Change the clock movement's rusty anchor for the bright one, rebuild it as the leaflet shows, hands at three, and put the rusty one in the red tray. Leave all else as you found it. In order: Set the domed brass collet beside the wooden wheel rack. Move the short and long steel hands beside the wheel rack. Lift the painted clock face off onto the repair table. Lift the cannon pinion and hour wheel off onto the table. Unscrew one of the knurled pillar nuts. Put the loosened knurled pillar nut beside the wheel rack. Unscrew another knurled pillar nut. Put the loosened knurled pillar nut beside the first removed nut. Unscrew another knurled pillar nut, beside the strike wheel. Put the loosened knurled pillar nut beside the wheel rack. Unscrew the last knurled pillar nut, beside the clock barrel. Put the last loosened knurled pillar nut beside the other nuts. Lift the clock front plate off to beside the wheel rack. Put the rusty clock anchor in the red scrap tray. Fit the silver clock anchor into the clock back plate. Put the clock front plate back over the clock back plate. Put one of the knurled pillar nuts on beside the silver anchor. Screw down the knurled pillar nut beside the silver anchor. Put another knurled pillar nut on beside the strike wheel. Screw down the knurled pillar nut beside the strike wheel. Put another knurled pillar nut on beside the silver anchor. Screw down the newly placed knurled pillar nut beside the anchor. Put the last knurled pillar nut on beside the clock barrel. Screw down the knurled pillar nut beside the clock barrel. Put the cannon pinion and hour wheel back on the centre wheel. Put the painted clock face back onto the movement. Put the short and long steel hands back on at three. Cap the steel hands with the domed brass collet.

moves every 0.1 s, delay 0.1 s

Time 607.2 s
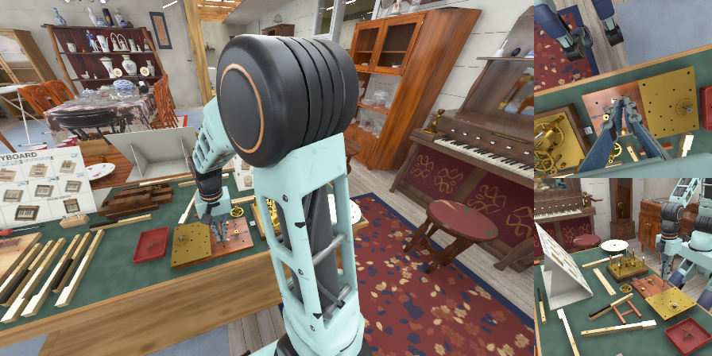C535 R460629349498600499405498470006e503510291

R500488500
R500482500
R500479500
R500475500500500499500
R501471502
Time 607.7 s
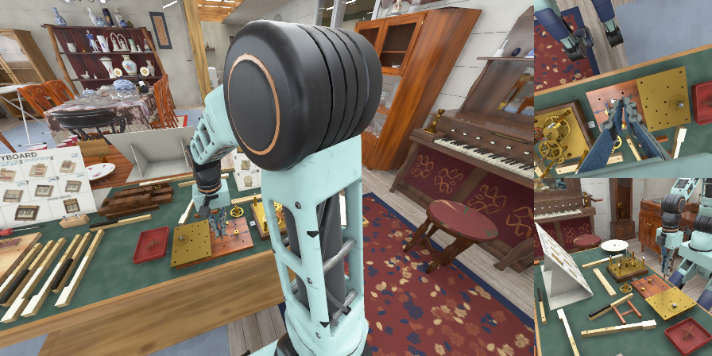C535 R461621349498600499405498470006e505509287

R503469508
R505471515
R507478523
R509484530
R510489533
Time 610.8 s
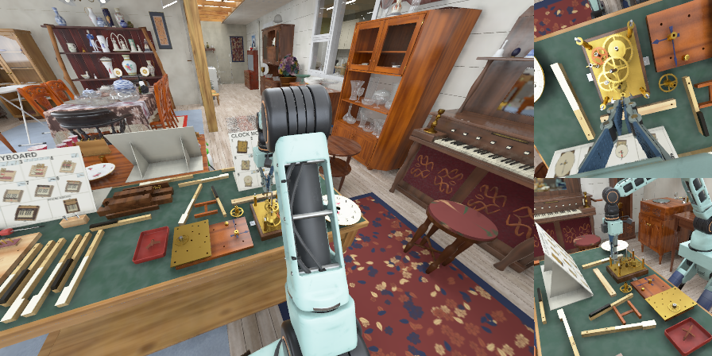C535 R501619401499600500404499471006e509522318

R499504499
R499505500
R500505500
R500505500
R500504499
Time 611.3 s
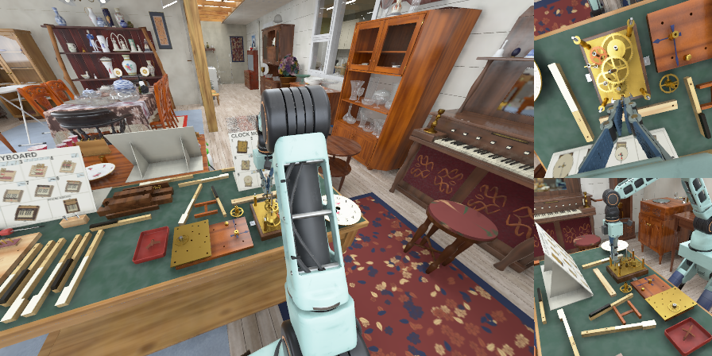C535 R501621401499600500404499471006e509522318

R500505499
R500504500
R500503500
R500502500
R500502500
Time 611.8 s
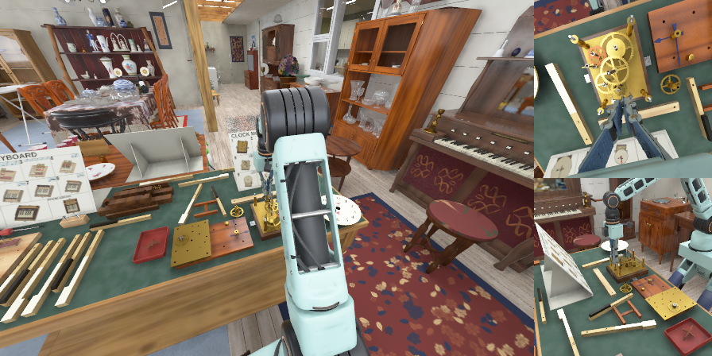C535 R500623401499600500404499471006e509523319

R500502500
R500502500
R500502500
R501502500
R500502500
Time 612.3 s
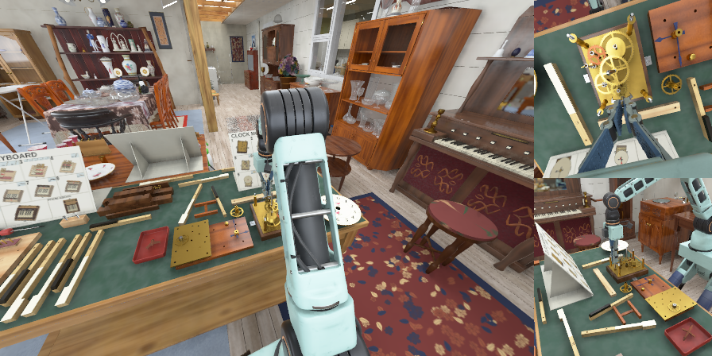C535 R500624401499600500404499471006e509523319

R500502500
R500503500
R499503500
R499502500
R500502500
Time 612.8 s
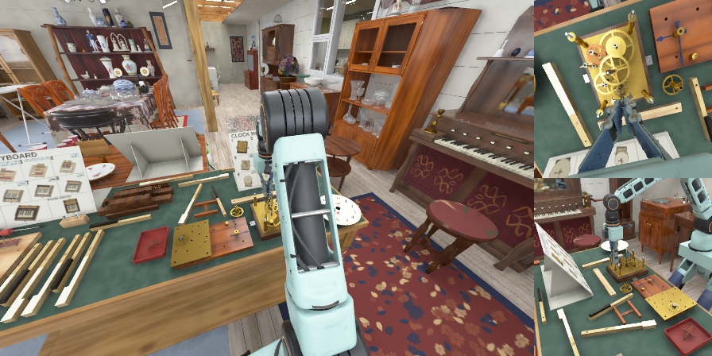C535 R501626401499600500404499471006e509523320

hold
R500501500
R500501500
R500502500
hold
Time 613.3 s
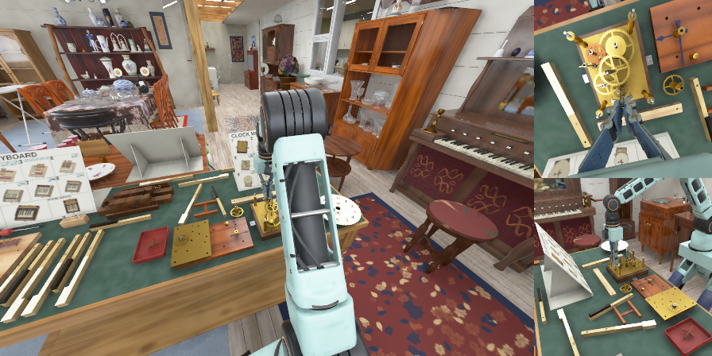C535 R501626401499600500404499471006e509523320

R500502500
hold
R500500500
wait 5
R500500500500500500516
hold
hold
hold
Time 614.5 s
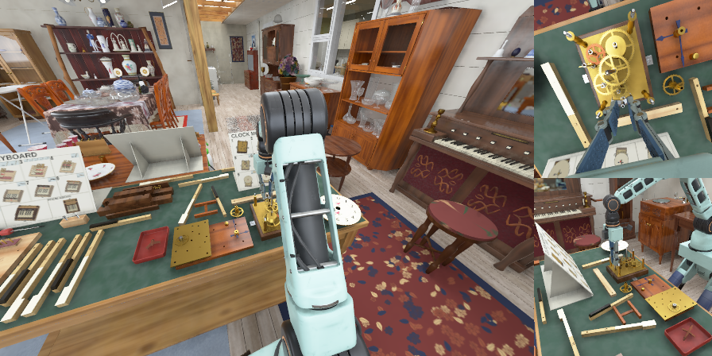C535 R501626401499600500404499471020e509523320

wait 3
R500499500
R500497500
R500494500
R500492500
R500490500
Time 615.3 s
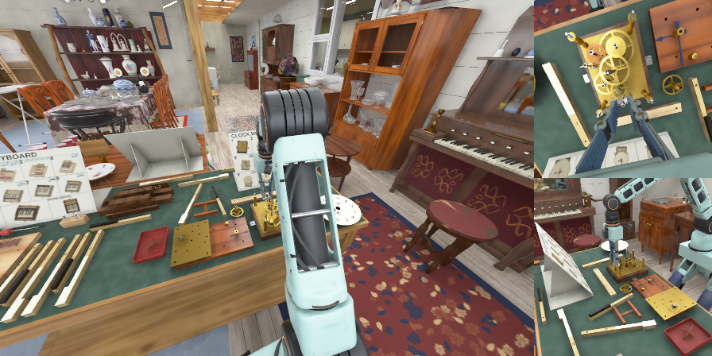C535 R501625401499600500404499471022e509523319

R500488500
R500489500
R500491499
R500494500
hold
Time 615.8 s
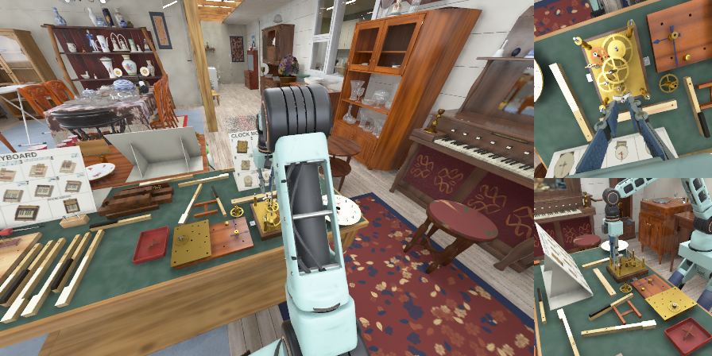C535 R501619401499600500404499471022e509522318

hold
hold
R500493500
R500486500
R500478501
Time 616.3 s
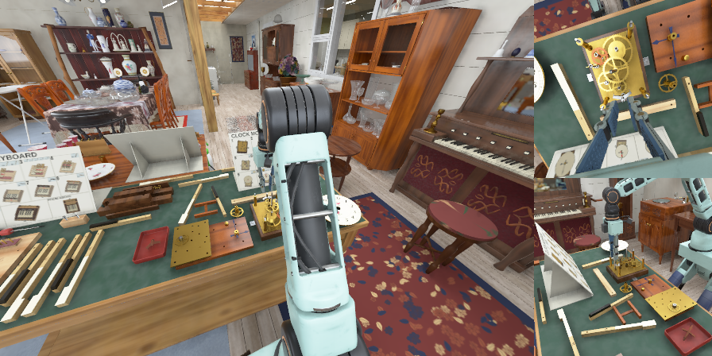C535 R501618401499600500404499471022e509522317

R500474502
R500470501
R500470500
R500481500
R500494500
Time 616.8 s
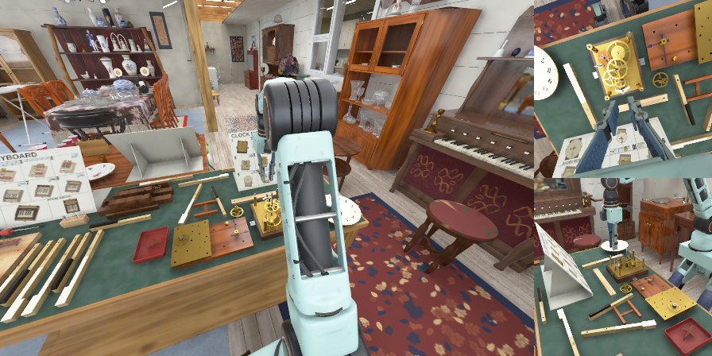C535 R501603402499600500404499471022e510520315

hold
hold
R487500493500500500540
R474499485500500500540
R466498478500500499540
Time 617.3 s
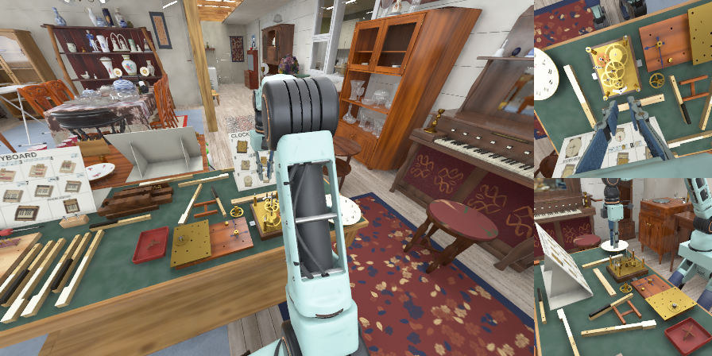C535 R497602399499600500404499471029e509519314

R465499477499500500540
R463500476499500500540
R464500476500500500540
R462499475500499500540
R463498476499500500540
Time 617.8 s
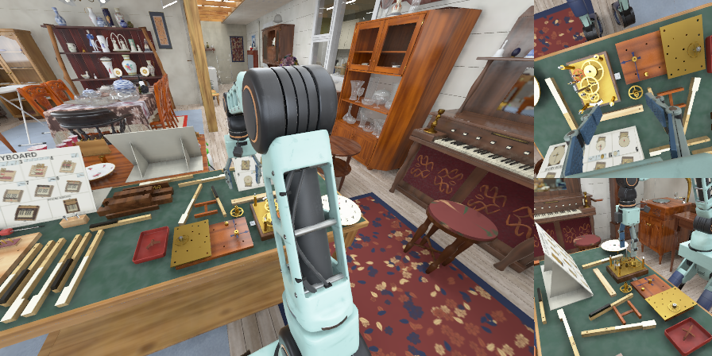C535 R477601386500600500404500471101e505515305

R463500476499500500530
R463501476
R462502475
R464504475500500501500
R466508474
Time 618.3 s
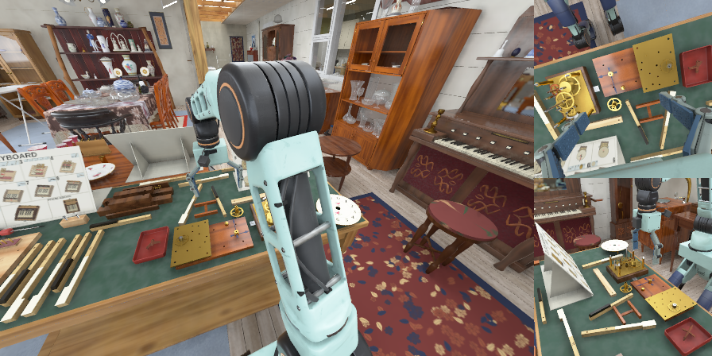C535 R458601374500600499404500471138e500514300

R466510473
R466513472
R468515473
R471522474
R476529479
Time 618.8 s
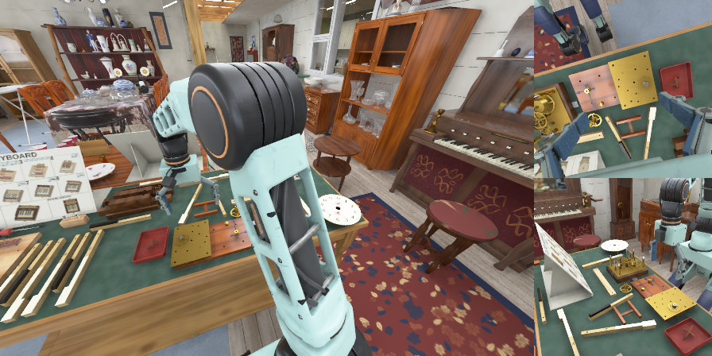C535 R438609358499600500404499471138e495514296

R483536485
R489539491
R496537497499499501500
R498534500
R499527502
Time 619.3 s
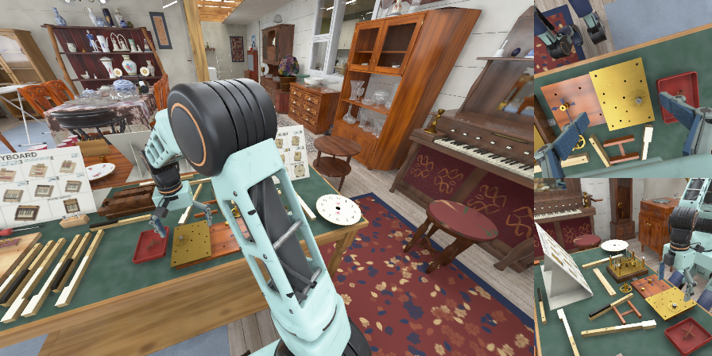C535 R431628352499600498405499470138e488518299

R499521501
R500514500
R500508500
R500503500
hold
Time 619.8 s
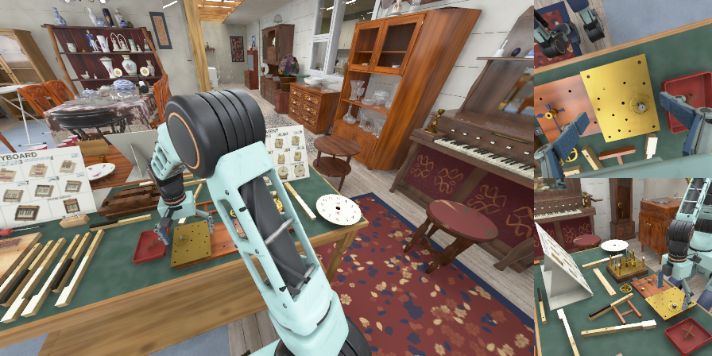C535 R430637352499600498405498470138e484521303

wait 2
R500501500
R500503500
R500505499
R500506499
R499506500501500500500
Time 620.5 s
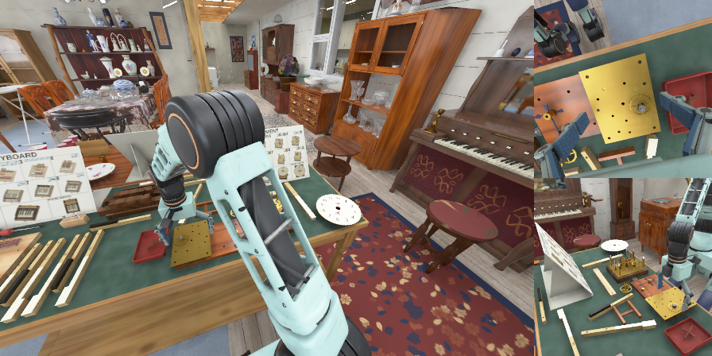C535 R430638352499600499405498470138e484521303

R499506500
R500506499
R501506500
R500505500
R499505500
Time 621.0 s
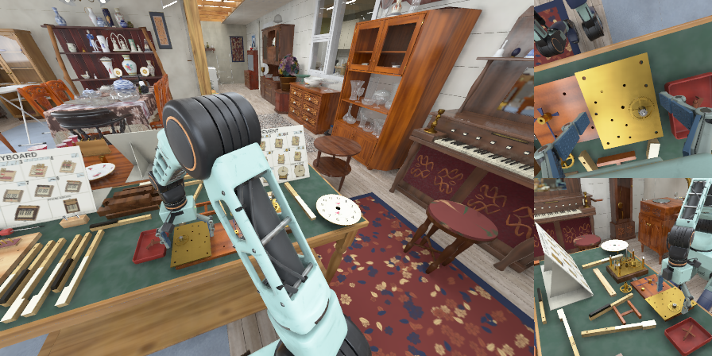C535 R430642352499600499405499470138e483522304

R499505500
R500506500
R500505500
R500502500
hold
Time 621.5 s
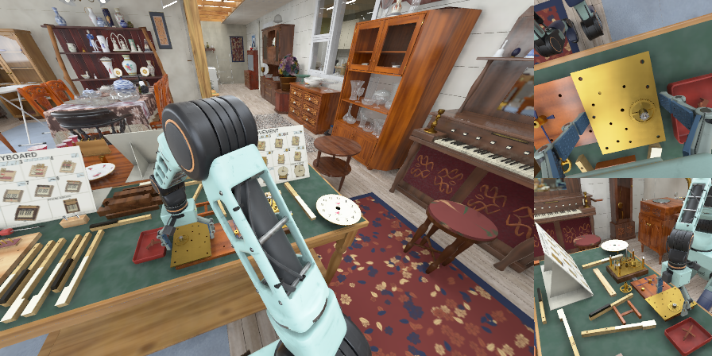C535 R430645352499600499405499470138e482523305

hold
R500500500500500500478
hold
R500500501
hold
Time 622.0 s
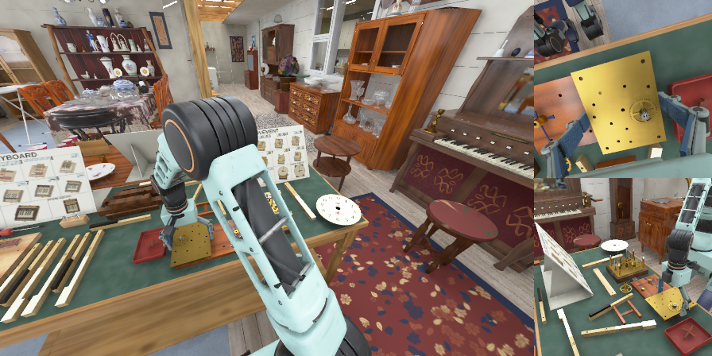C535 R430645352499600499405499470129e482523305

R500500500
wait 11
R500498500
R500496500
R500491500
R499486500
R500483500
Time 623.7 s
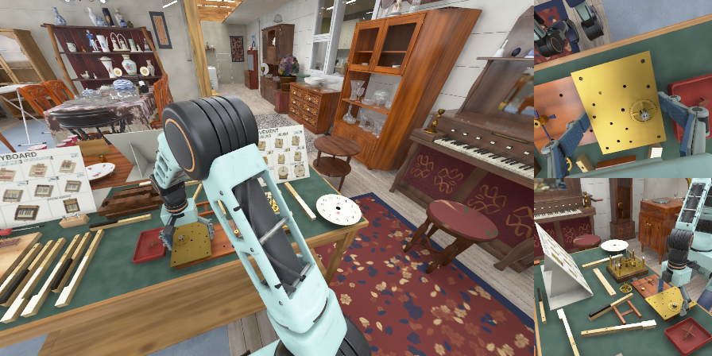C535 R431644352499600499405499470129e482523304

R500478500
R500474500
R500474500
R500472500
R500469500
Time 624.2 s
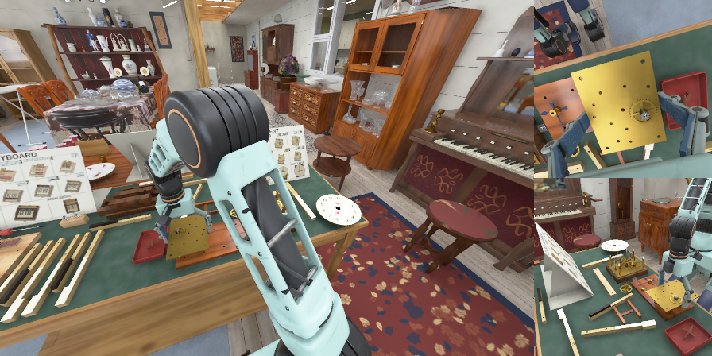C535 R430634352499600499405499470129e486519301

R500467499
R501467499
R502466500
R504467502
R509469504
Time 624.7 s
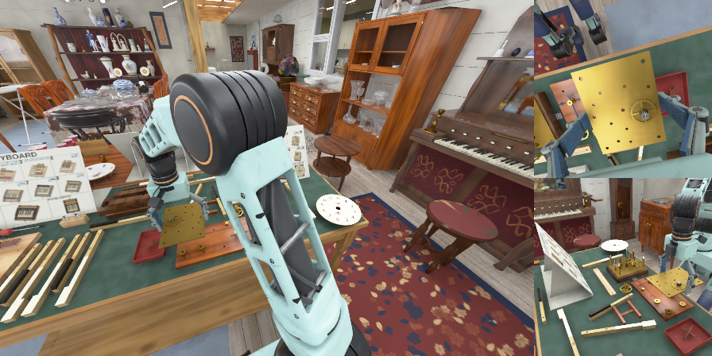C535 R431616352499600499405499470129e491515296

R515473507
R522479509
R526486511
R529491513
R529495513
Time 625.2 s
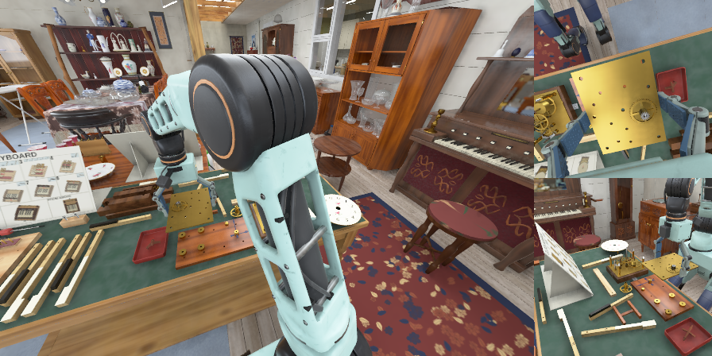C535 R440604356499600499405498470129e497512293

R530496514500501500500
R529496513
R529496512
R530496512
R531497512
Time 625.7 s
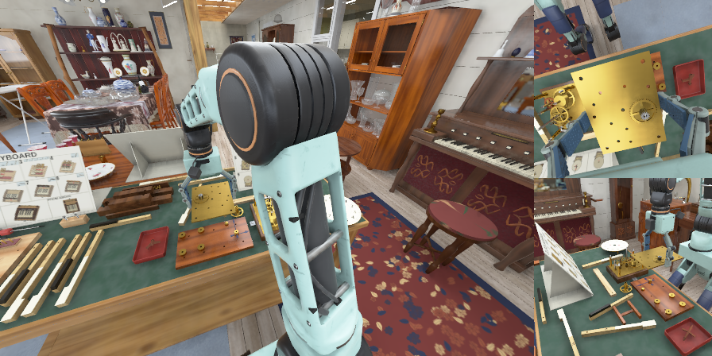C535 R456603363498600499405498470129e503511292

R529498512
R529497513
R529496514
R530496513
R529497512
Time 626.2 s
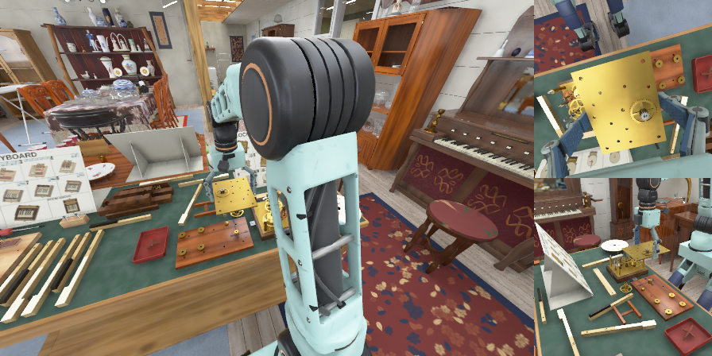C535 R473602370498600499405498470129e507510293

R530497512
R530496512
R529496512
R529496511
R528497511
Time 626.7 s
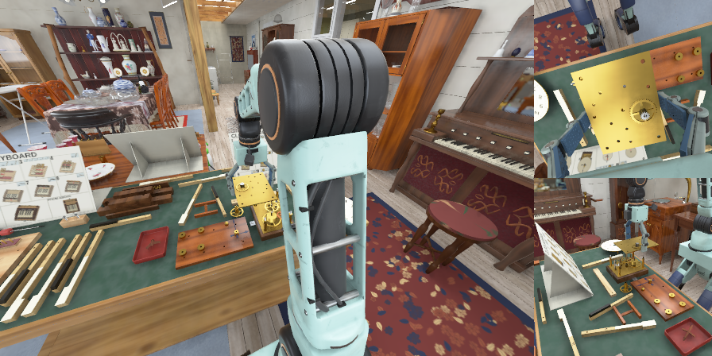C535 R489602377498600499405498470129e510510295

R528498512
R525501511
R521505509
R514509506
R509511503
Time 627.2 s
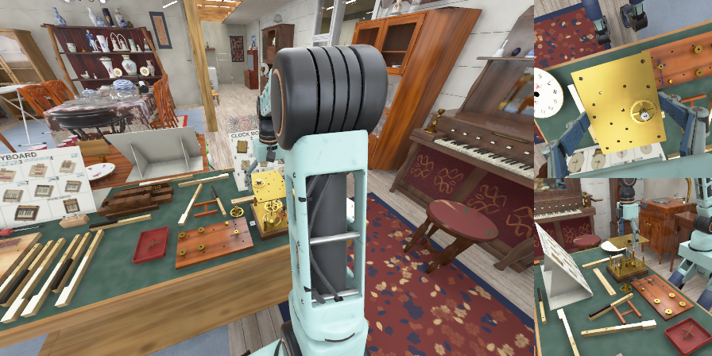C535 R502603383498600499405498470129e513511299

R505511502
R502509500
R500506500
R499503499
hold
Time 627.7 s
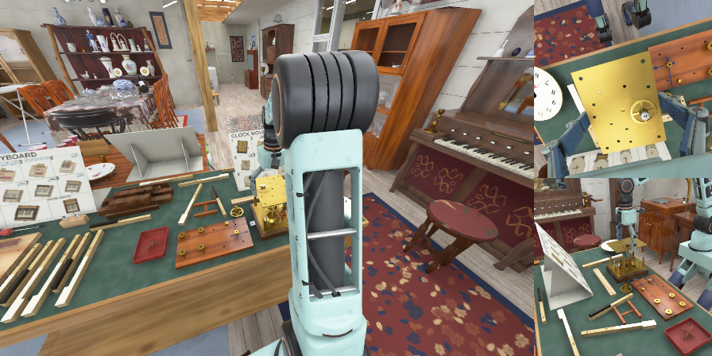C535 R506610384499600499404498470129e513512301

R500498500
hold
hold
hold
R500498499
R500499499
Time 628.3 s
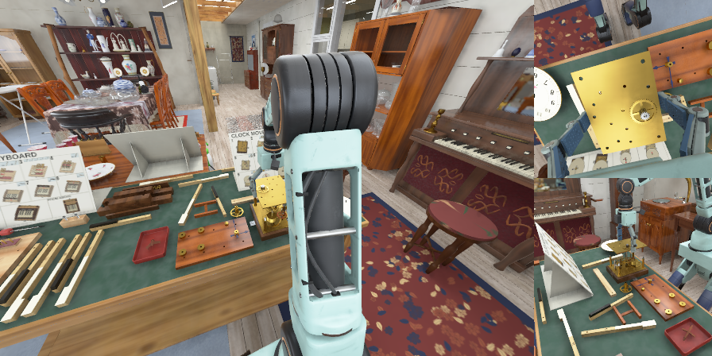C535 R506611384499600499404498470129e513512301

R500500499
R500500499
R500500499
R500500499
R500500499
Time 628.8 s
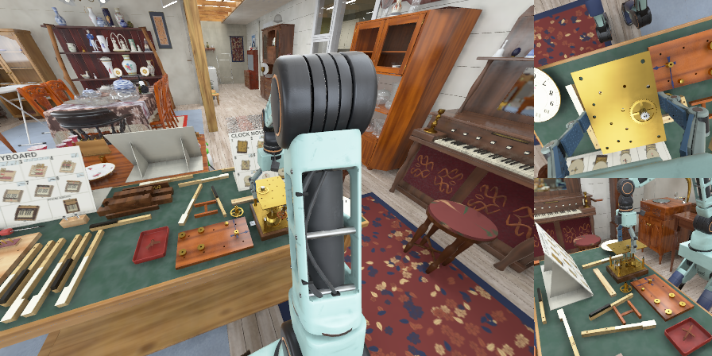C535 R506612384499600499404498470129e513513302

R500500500
hold
R500499500
R500500500
R500500500
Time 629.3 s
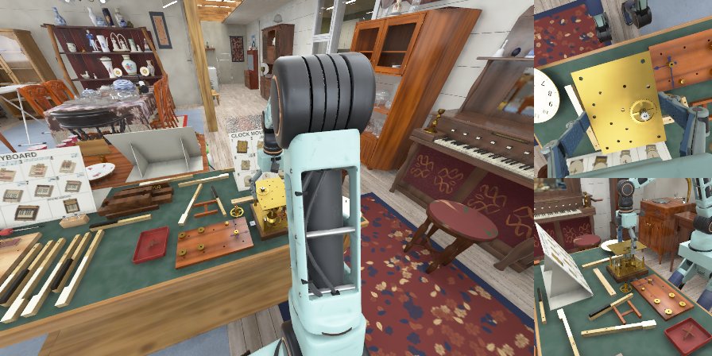C535 R506613384499600499404498470129e513513302

R500499500
R500499500
R500500500
R500500499
R500501499
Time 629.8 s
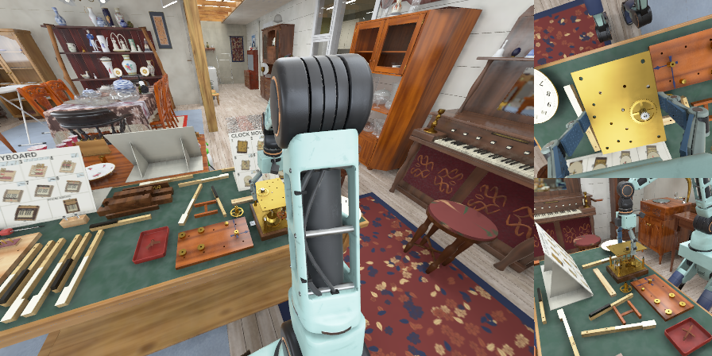C535 R505614384499600499404498470129e512513302

R500501500
R501502500
R501503499
R500503499
R499503499
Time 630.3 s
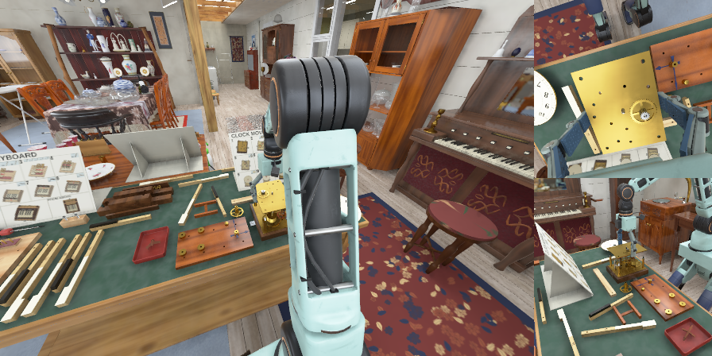C535 R506617384499600499404498470129e512513303

R500503499
R500503500
R501503500
R500503500
R500503500
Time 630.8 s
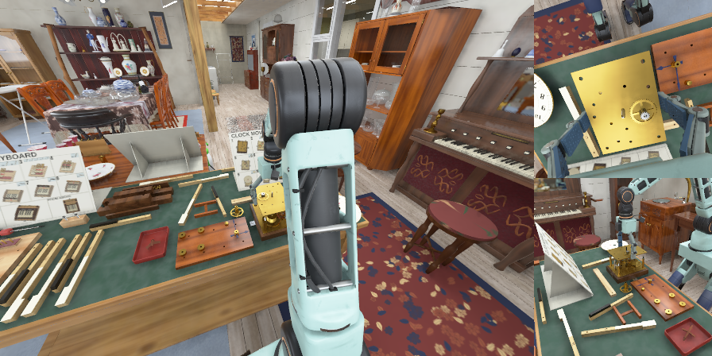C535 R506620384499600499404498470129e512514304

R500503500
R500503500
R500503500
R500503500
R500503499
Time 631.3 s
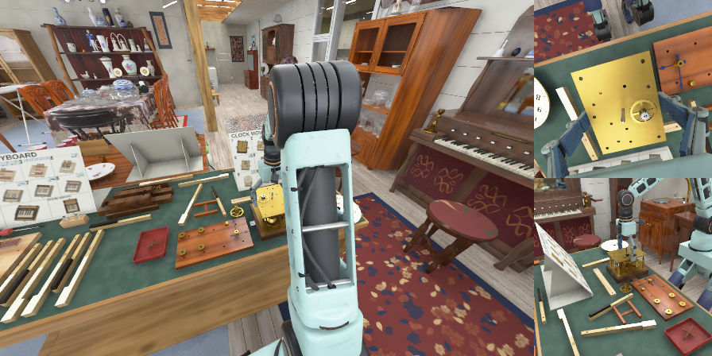C535 R506623384499600499404498470129e512515306

R500501499
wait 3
R500498500
hold
R499499499
hold
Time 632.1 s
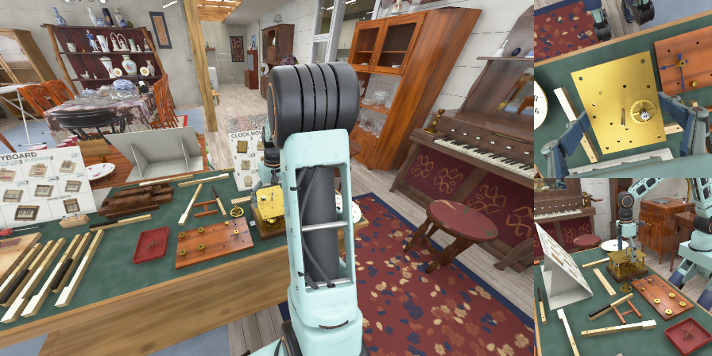C535 R506625384499600499404498470129e512515306

hold
R500498500
R500499500
R500499500
R500499500
R500499500
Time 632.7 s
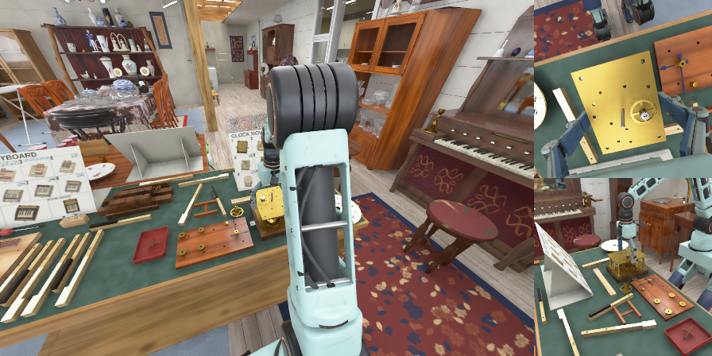C535 R505625384499600499404498470129e511515307

R500500500
hold
R500499500
hold
R500499499
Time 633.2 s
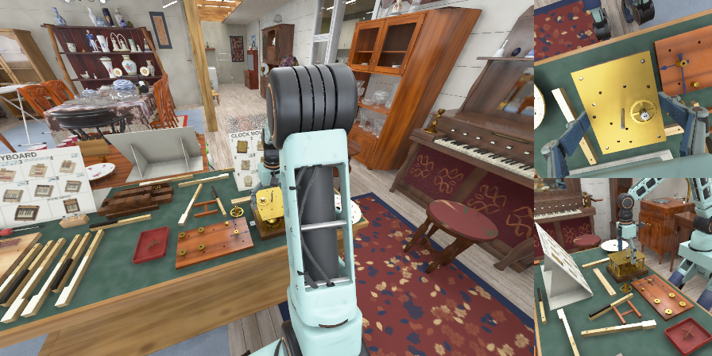C535 R505626384499600499405498470129e511515307

hold
R500499499
hold
R500499499
R500499499
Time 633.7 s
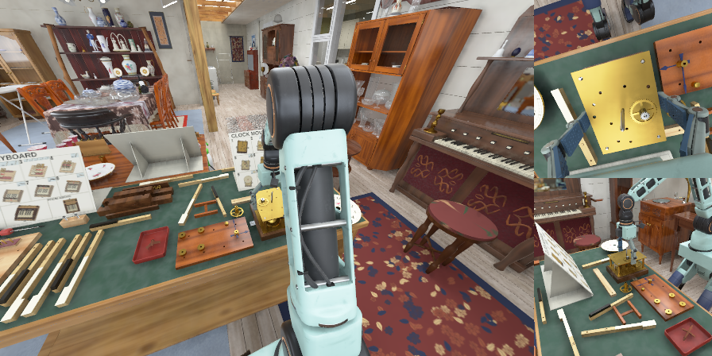C535 R505627384499600499404498470129e511515307

R500499500
R500499500
R500499500
R500499499
R500499499
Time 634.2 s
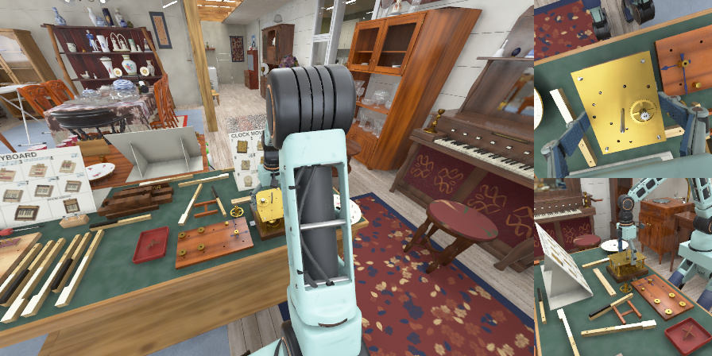C535 R505628384499600499404498470129e511516308

R500499500
R500499500
hold
R500499500
hold
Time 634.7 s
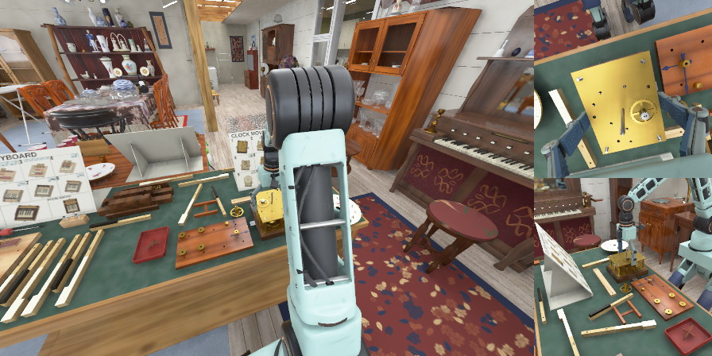C535 R505629384499600499404498470129e511516308

R500499500
hold
R500500499
hold
hold
R500498500
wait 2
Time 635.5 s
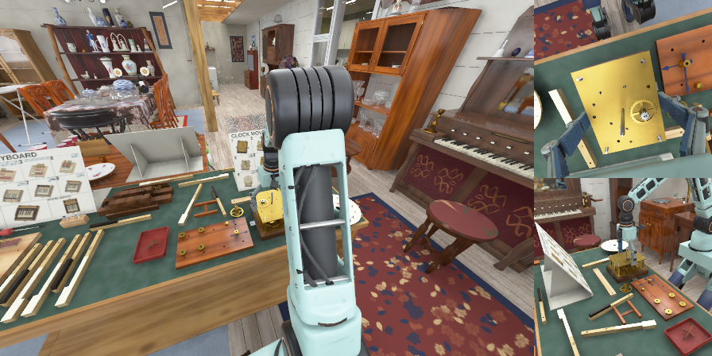C535 R505629384499600499404499470129e511516308

hold
hold
hold
hold
R501500500
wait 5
R500498500
hold
hold
hold
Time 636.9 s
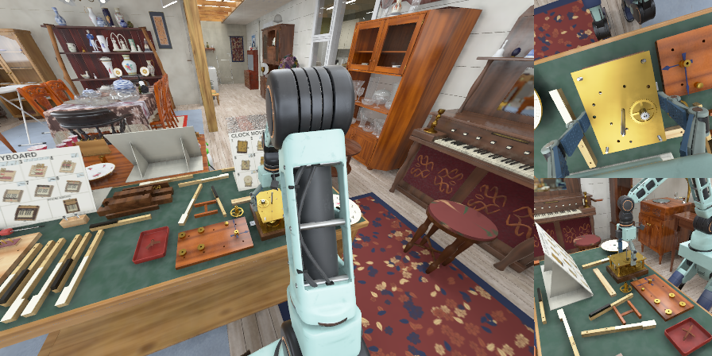C535 R506629384499600499404499470129e511516308

hold
hold
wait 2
R500500500500500500515
hold
hold
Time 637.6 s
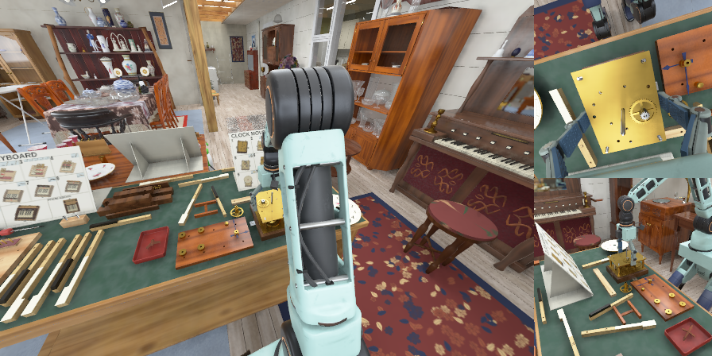C535 R506629384499600500404499470137e511516308

hold
hold
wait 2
R500498500
R500496500
R500491499
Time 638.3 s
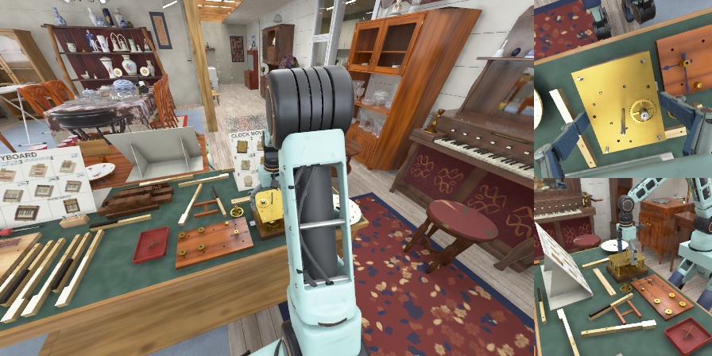C535 R506629384499600499404499470138e511516308

R500487499
R501484499
R501484500
R501489500
hold
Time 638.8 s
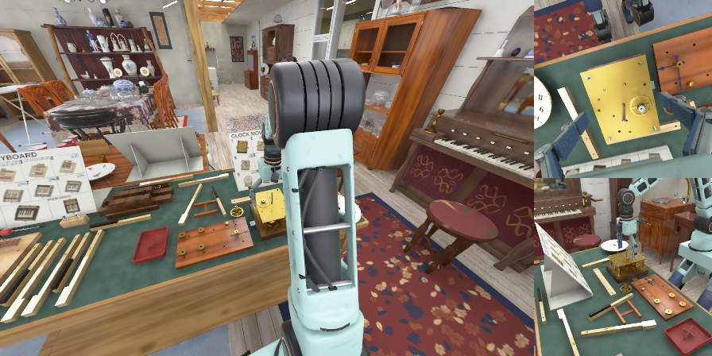C535 R506622384499600500404499470138e512514305

hold
R500499500499500500460
R500492500499500500460
R499484500500500500460
R499475500500500500460
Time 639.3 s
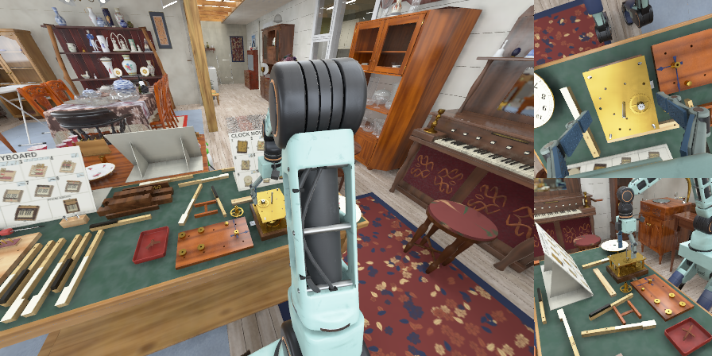C535 R506618384499600499404498470123e512514304

R499470500500499500460
R495467499500499500460
R488467496500499500460
R476478494500499500471
R466490492
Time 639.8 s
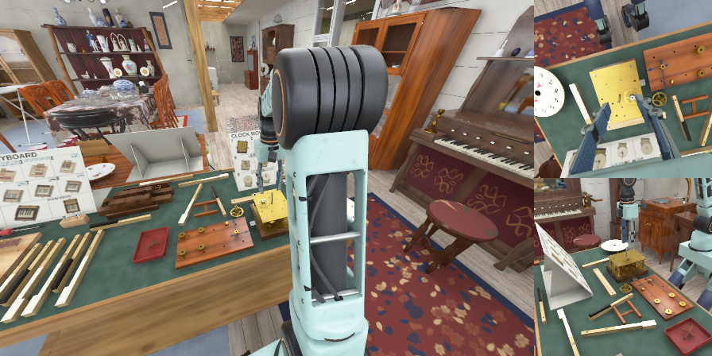C535 R502602383499600499405498469049e513511299

R461499490
R460503489
R458505489
R459505490500499501500
R459505491
